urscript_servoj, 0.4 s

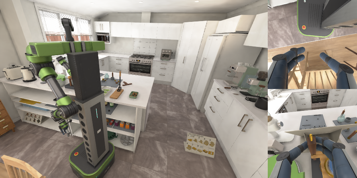R joints -2 41 88 -30 -72 140, 759 -357 1220, 20 -79 -58, -97 -25 1, 13, tips 0 -16 144, 12 14 146, -12 14 146. L joints -5 -51 116 3 -105 5, 37 219 761, 0 0 -100, -100 0 0, 40, tips 0 29 145, 12 -28 146, -12 -28 146. Torso joints 688. Base. Camera -915 584 1675, 44 -78 -44, -86 -51 4
servoj([-0.0407, 0.7072, 1.5290, -0.5286, -1.2495, 2.4476]) # right
rq_move(228) # right
set_thumb([0.000, -0.016, 0.144]) # right
set_index([0.012, 0.014, 0.146]) # right
set_middle([-0.012, 0.014, 0.146]) # right
servoj([-0.0807, -0.8883, 2.0211, 0.0527, -1.8296, 0.0794]) # left
rq_move(175) # left
set_thumb([0.000, 0.029, 0.145]) # left
set_index([0.012, -0.028, 0.146]) # left
set_middle([-0.012, -0.028, 0.146]) # left
set_torso([0.688])
set_base([0.000, 0.000, 0.0000])

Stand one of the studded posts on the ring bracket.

servoj([-0.0413, 0.6935, 1.5158, -0.5339, -1.2295, 2.4647]) # right
rq_move(255) # right
set_thumb([0.000, 0.009, 0.132]) # right
set_index([0.012, -0.012, 0.133]) # right
set_middle([-0.012, -0.009, 0.134]) # right
rq_move(174) # left
set_index([0.012, -0.027, 0.147]) # left
set_middle([-0.012, -0.027, 0.147]) # left
